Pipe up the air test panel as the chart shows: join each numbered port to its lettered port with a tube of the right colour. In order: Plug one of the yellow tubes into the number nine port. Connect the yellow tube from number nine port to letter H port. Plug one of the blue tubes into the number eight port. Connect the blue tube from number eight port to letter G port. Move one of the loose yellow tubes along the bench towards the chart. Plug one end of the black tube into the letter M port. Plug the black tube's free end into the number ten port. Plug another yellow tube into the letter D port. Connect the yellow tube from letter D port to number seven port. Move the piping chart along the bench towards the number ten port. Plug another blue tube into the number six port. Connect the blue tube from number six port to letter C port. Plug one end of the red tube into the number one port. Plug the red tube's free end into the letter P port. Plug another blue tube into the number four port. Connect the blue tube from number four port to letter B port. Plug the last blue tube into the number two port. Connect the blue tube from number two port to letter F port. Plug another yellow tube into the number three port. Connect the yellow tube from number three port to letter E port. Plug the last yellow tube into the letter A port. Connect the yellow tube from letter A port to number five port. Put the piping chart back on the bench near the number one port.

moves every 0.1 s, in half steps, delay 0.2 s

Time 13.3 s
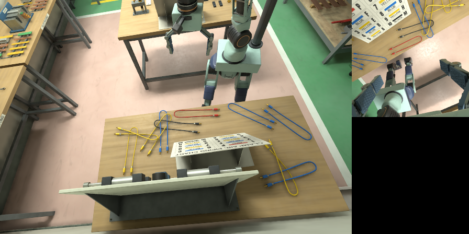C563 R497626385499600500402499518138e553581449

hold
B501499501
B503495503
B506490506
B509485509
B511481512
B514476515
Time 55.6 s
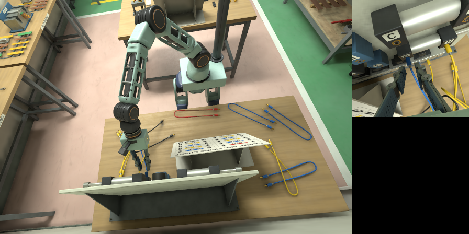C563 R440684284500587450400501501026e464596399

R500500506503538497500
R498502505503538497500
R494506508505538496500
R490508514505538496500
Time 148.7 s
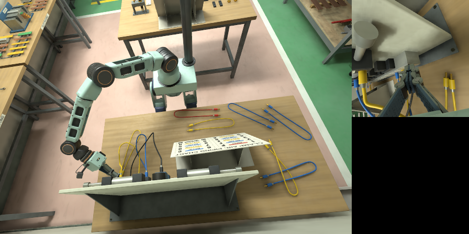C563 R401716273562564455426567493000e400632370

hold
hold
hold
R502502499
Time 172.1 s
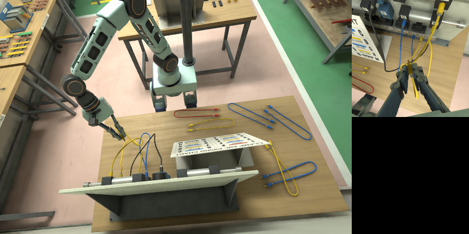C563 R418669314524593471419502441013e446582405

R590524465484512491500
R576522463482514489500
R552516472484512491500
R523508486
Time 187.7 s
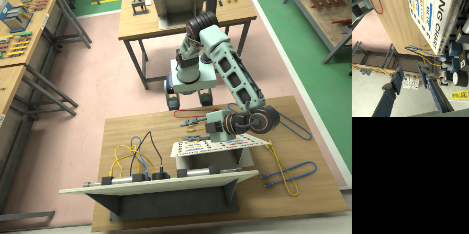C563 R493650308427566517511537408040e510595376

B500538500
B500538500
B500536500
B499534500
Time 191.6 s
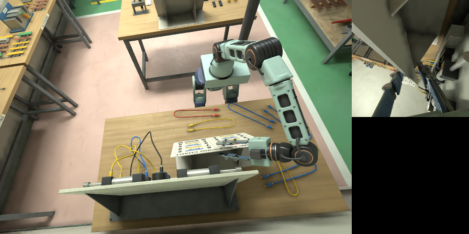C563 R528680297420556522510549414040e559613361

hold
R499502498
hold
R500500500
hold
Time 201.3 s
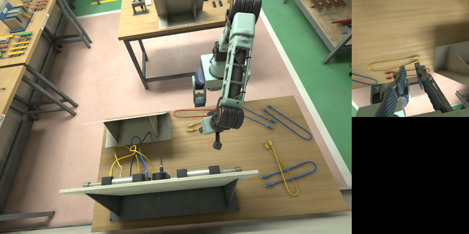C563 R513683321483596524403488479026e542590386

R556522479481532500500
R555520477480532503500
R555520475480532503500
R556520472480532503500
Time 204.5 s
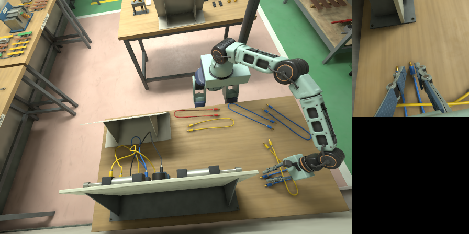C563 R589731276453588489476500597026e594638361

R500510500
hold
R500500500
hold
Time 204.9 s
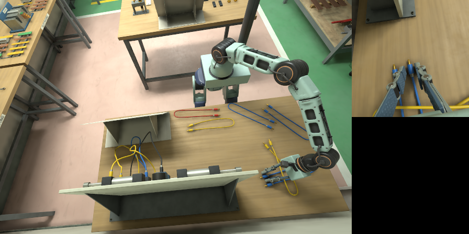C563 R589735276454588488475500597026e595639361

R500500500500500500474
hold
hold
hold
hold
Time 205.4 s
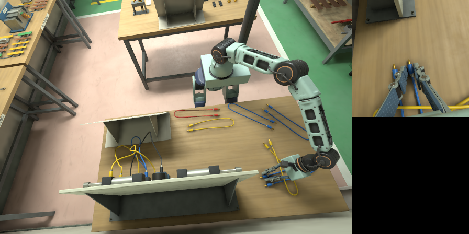C563 R589735276454588488475500597014e594639361

hold
R500496500
R500474500
R500446500
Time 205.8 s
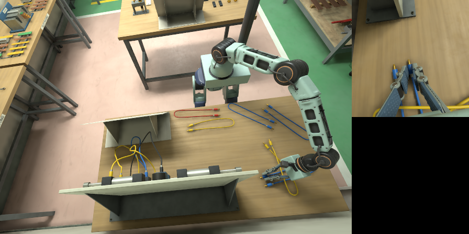C563 R589735276454588488475500597013e594639361

R499418503500502500500
R498404505
R496396506502502499500
R492394509502504499500
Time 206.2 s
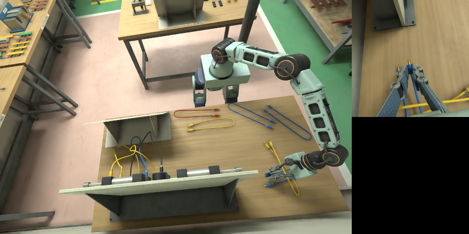C563 R589722277454588488476501597013e593634363

R490394514504506499500
R488396521504508499500
R481398530506512498500
R473400539506514498500
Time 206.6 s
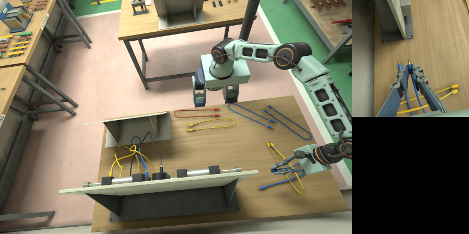C563 R587699279455589491478500598013e590623367

R460412550506510498500
R447426556504506501500
R435440564504500505500
R428456567503492508500
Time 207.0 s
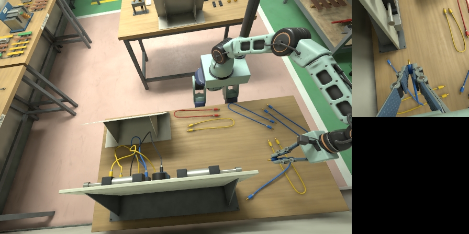C563 R580679288456590497486497599013e585612372

R422474567501484510500
R416486565502480512500
R411498560504476511500
R406508553505470509500
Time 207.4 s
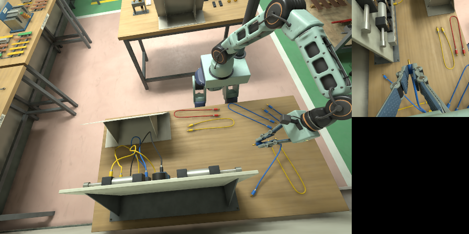C563 R564671303452587494478495597013e577596388

R407518543508466506500
R408526534510466505500
R411532524512466504500
R415534518514466504500
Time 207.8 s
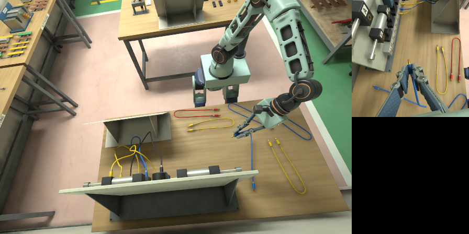C563 R544673313449585485457489590013e564585403

R420538513514466504500
R424542507515466506500
R425544503515466506500
R427546497513466506500
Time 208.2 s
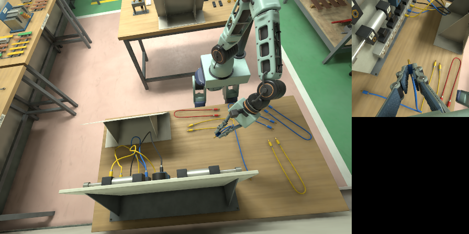C563 R525681317450585481436479574013e556582408

R428550493513464506500
R432552487511464507500
R436556480509464508500
R440562472507464508500
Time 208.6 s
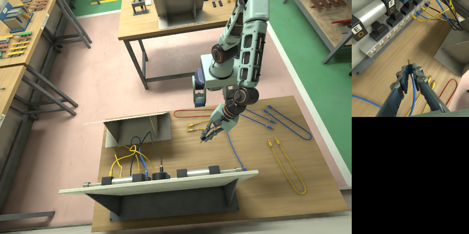C563 R509692316452585477420469552013e554583404

R445568462506464506500
R448572452504464507500
R445570445503464509500
R444564441500464513500
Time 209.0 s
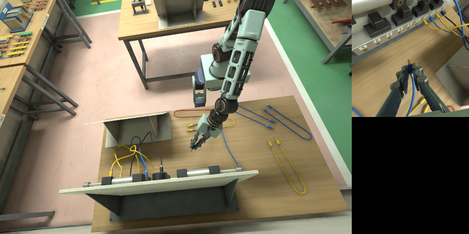C563 R496706309454584469412462527013e553587392

R441550440497466516500
R434536438496470520500
R427524442495474523500
R421514449491478524500
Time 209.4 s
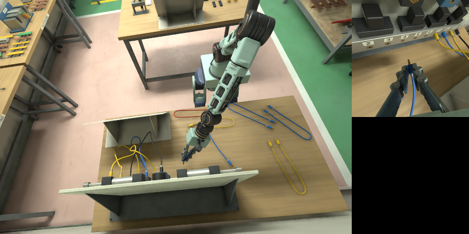C563 R484719296455579458412452504013e551598375

R422508459491484522500
R431504471493490515500
R440506480493494511500
R452506489494496508500
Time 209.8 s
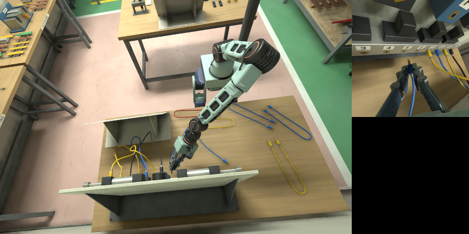C563 R467722287451570449421439494013e557614360

R475502494
hold
R500500500500500500500
hold
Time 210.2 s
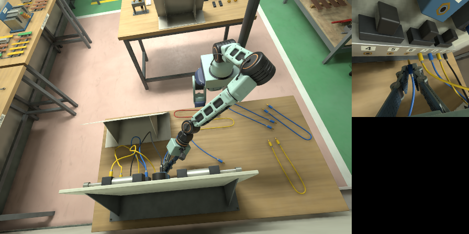C563 R459723285449566445424436493013e556622354

hold
R500500500
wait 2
R501500485
R504500473
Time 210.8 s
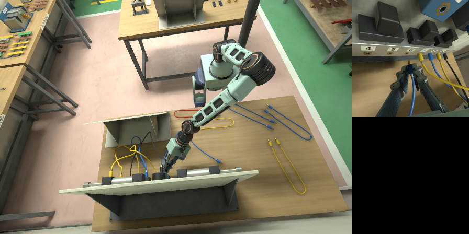C563 R459723285449566445424436493013e556622353

R504500475
R503500484
R502498489
R501500485
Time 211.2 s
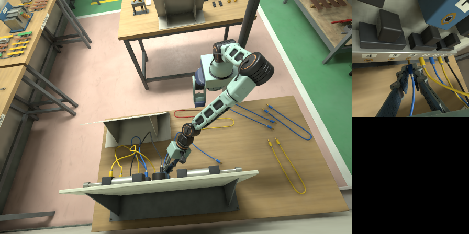C563 R460723281449567445424436493013e555622353

R502500480
R504498473
R509496463
R511496458
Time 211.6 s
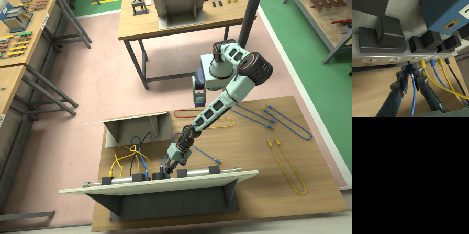C563 R459723279448567446424436494013e553622353

R512494460
R508496474
R505498484
R502500493
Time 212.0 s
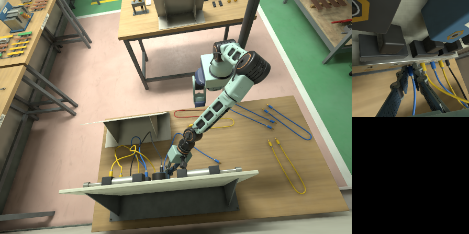C563 R460723277448567448424436494013e551621354

R501500497
R501500497
hold
hold
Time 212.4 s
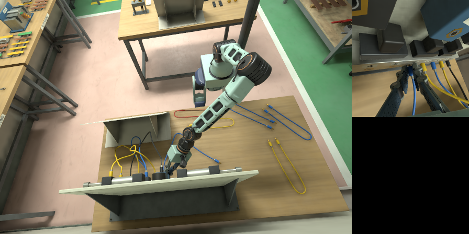C563 R460723277449567446424436494013e552622353

R501500497500498500510
R501500497500498500506
hold
hold
R501500502
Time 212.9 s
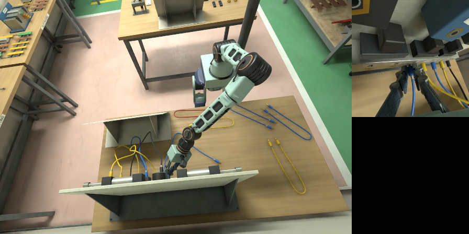C563 R460723277449567446424436493018e552622353

R501500510
R500500513
R499500509500502500500
hold
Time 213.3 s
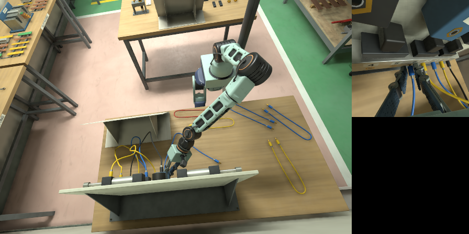C563 R460723278449567445424436493019e553622353

hold
hold
R500500500500500500481
hold
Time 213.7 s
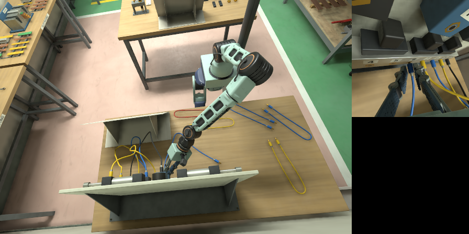C563 R460723279449567446424436494019e554622353

hold
hold
hold
hold
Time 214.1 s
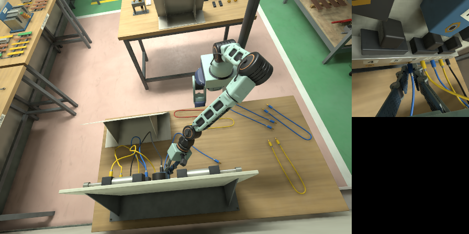C563 R460723279449567446424436493013e554622353

R499498498
R501498491
R503496484
R505494473
R508494468
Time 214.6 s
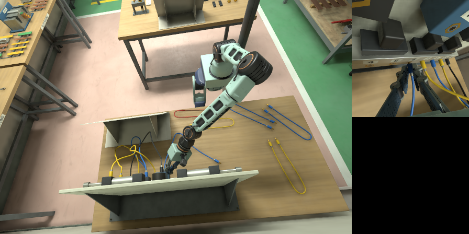C563 R460723279448567447424436494013e553622353

hold
R506498485
R502500495e517512494
R501500502e517512494
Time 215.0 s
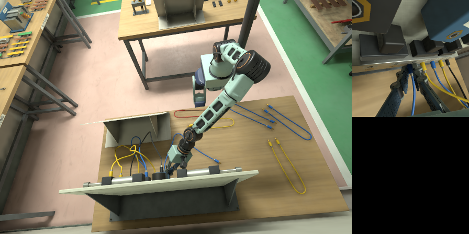C563 R460723277448567448423436494013e551621354

R501500504
R501500504
hold
hold
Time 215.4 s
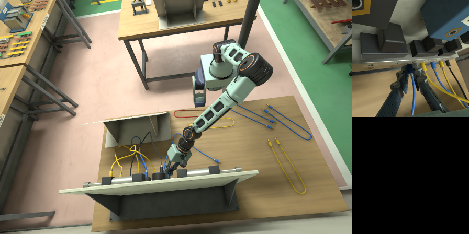C563 R460723277449566445424436494013e554623353

R501500504502500499513
hold
hold
hold
R509498508
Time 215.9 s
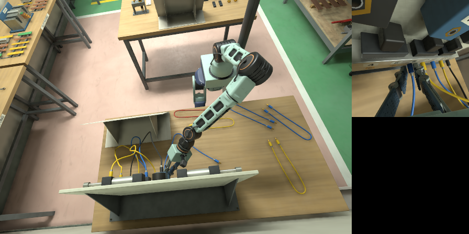C563 R460723278449567446423436493024e553622353

R528490520
R549478532
R560466541
R563454542
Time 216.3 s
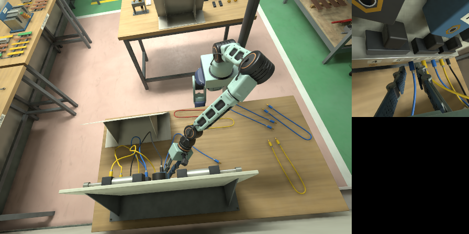C563 R463722280449567446423436493026e556621355

R560438541501500502500
R549422532
R531412521
R517404511501500496500
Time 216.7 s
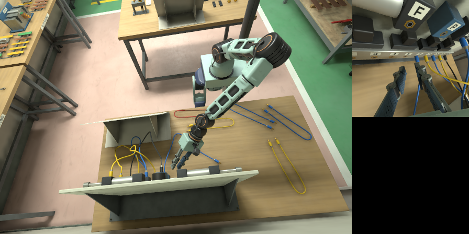C563 R476712289449566446424436493026e568610365

R508402506502500493500
R501398502501500491500
R497396499500500487500
R497396499500500483500e422466582
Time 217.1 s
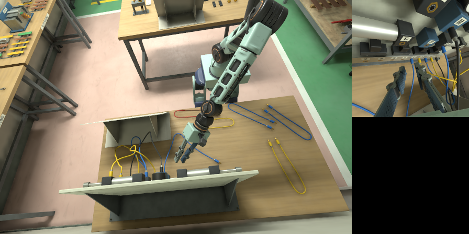C563 R481693292450568446422437493026e558592385

R500394500502500480500
R502402499503500478500
R497400497502500476500
R497410497502498476500
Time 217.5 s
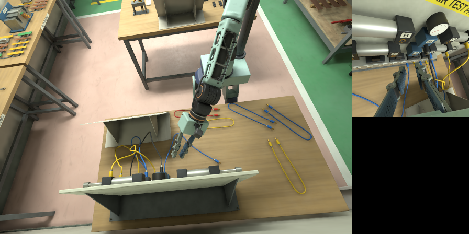C563 R481670293458573447416447493026e541583404

R497416497500498477500
R497440499500500483500
R497470499
R499496498499500498500
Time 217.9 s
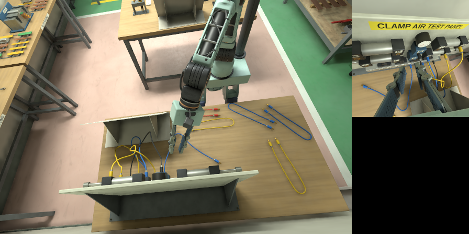C563 R481650293472581448408462492026e537582408

R499502498
hold
hold
B499497500
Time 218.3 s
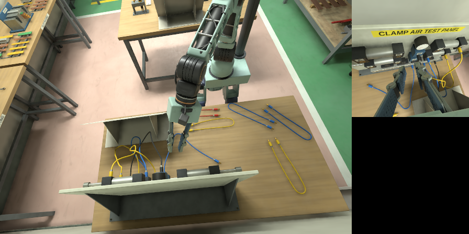C563 R480646292475582448406466492026e536582407

B497492500
B495486500
B494481500
B493477500
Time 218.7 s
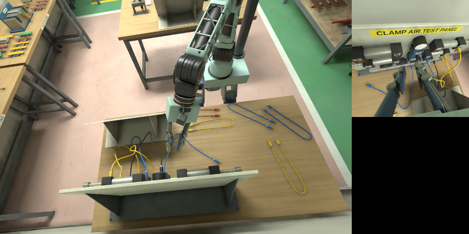C563 R478646293474581448407465492026e535582408

B492473501
B490470501
B489468500
B489466500
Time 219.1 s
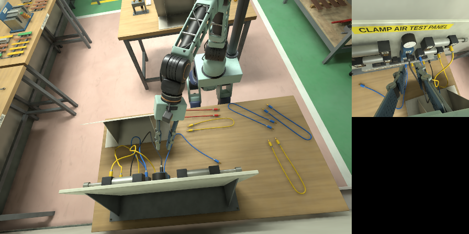C563 R468646295475581448407465492026e525582410

B489464501
B488463501
B487462500
B488463500
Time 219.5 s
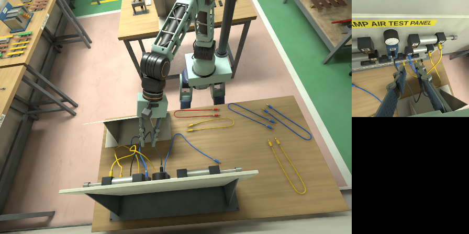C563 R452646299475581448407466492026e510582413

B489464501
B489466501
B489468500
B490471500
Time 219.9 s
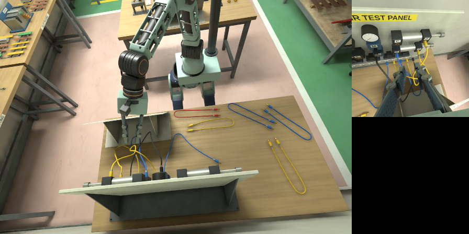C563 R436646302475581448406466491026e494582417

B492475500
B493479500
B494482500
B496487501
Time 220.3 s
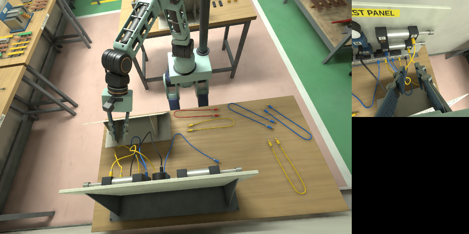C563 R424646306475581448406466491026e481582421

B498492501
B499497500
hold
hold
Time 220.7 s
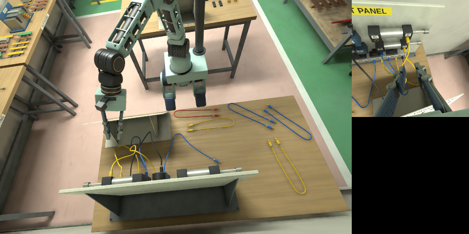C563 R419646307475581448406466491026e475582422

hold
hold
hold
R523514499499500498500
R547528496501498496500
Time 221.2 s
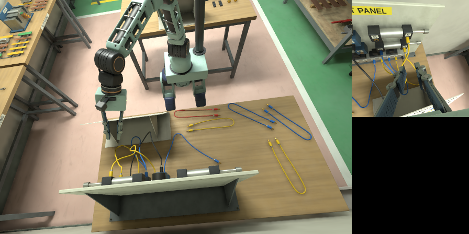C563 R419646307475581448407466491026e474582422

R568540496502494493500
R579546496505488490500
R588550497507480489500
R592548498508474487500
